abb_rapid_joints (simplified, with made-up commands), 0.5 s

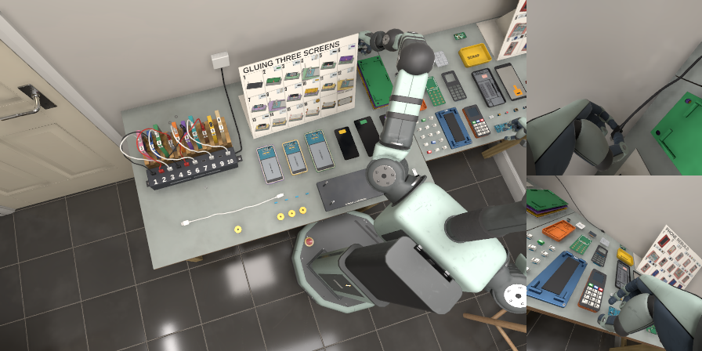R joints 121 2 22 77 -9 -20 -28, 597 -1 118, -12 12 -98, 74 67 -1, 11, tips 12 23 104, 13 56 105, 5 36 62, -8 34 55. L joints 132 30 -13 84 37 -10 12, 468 588 108, -18 8 -98, -38 -92 0, 2, tips 14 -28 90, 15 -49 92, 5 -36 57, -8 -35 50. Torso joints 697. Base. Camera -374 275 1253, 20 18 -96, 72 -69 2
T_ROB_R: MoveAbsJ [121.4,1.5,21.8,77.3,-8.9,-19.7,-27.8], v10, fine, tool0;
T_ROB_R: g_MoveTo 10.8;
T_ROB_R: Set_thumb [12.4,22.9,104.5];
T_ROB_R: Set_index [12.6,56.1,105.1];
T_ROB_R: Set_middle [5.3,36.4,62.2];
T_ROB_R: Set_ring [-8.2,34.2,55.4];
T_ROB_L: MoveAbsJ [132.0,30.2,-13.2,83.5,37.4,-9.9,12.5], v10, fine, tool0;
T_ROB_L: g_MoveTo 1.5;
T_ROB_L: Set_thumb [14.4,-28.4,89.9];
T_ROB_L: Set_index [15.3,-48.6,91.5];
T_ROB_L: Set_middle [5.3,-36.5,57.1];
T_ROB_L: Set_ring [-8.3,-34.9,50.5];
Set_torso [697.1];
Set_base [0.0,0.0,0.0];

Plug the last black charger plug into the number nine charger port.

T_ROB_R: g_MoveTo 10.5;
T_ROB_R: Set_thumb [12.3,23.0,104.5];
T_ROB_R: Set_index [12.5,55.8,105.1];
T_ROB_R: Set_middle [5.2,36.4,62.8];
T_ROB_R: Set_ring [-8.2,33.6,54.9];
T_ROB_L: MoveAbsJ [135.2,26.4,-13.6,80.2,41.7,-18.4,11.9], v100, fine, tool0;
T_ROB_L: g_MoveTo 0.0;
T_ROB_L: Set_thumb [14.5,-30.5,88.9];
T_ROB_L: Set_index [15.3,-46.4,90.4];
T_ROB_L: Set_middle [5.2,-36.5,56.7];
T_ROB_L: Set_ring [-8.3,-35.0,50.5];
Set_base [0.1,-0.1,0.0];
